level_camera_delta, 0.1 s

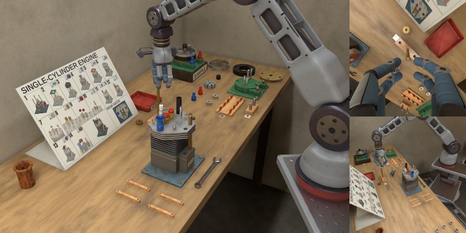R -48 592 1225, -1 100 1, -27 -1 96, 25, tips 19 -21 146, 18 20 147, -18 21 146, -18 -20 147. Base. Camera 761, 0 52 86, 100 0 0

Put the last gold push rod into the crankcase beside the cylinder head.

R500513501499500499500t500500500i500500500m500500500r500500500 B500500500
